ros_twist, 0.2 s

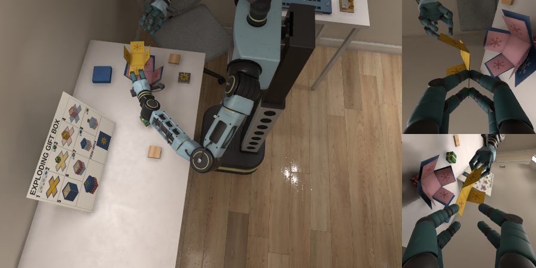R 494 -138 1040, 40 85 -33, 12 31 94, 32, tips 18 -24 131, 19 24 131, -19 24 131, -19 -24 131. L 508 80 1002, 47 -85 -25, -5 25 -97, 0, tips 18 6 130, 19 -5 130, -19 -6 130, -19 5 130. Base. Camera 165 760 2118, 3 -37 -93, -99 -13 2

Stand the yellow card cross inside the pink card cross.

right_twist: {linear: {x: 0.022, y: 0.012, z: -0.063}, angular: {x: 0.37, y: -0.15, z: 0.23}}
right_gripper: {position: 0.032}
right_thumb: {thumb_x: 0.000, thumb_y: 0.000, thumb_z: 0.000}
right_index: {index_x: 0.000, index_y: 0.000, index_z: 0.000}
right_middle: {middle_x: 0.000, middle_y: 0.000, middle_z: 0.000}
right_ring: {ring_x: 0.000, ring_y: 0.000, ring_z: 0.000}
left_twist: {linear: {x: 0.011, y: -0.002, z: -0.003}, angular: {x: -0.11, y: 0.02, z: -0.29}}
left_gripper: {position: 0.000}
left_thumb: {thumb_x: 0.000, thumb_y: 0.000, thumb_z: 0.000}
left_index: {index_x: 0.000, index_y: 0.000, index_z: 0.000}
left_middle: {middle_x: 0.000, middle_y: 0.000, middle_z: 0.000}
left_ring: {ring_x: 0.000, ring_y: 0.000, ring_z: 0.000}
cmd_vel: {linear: {x: 0.000, y: 0.000}, angular: {z: 0.00}}
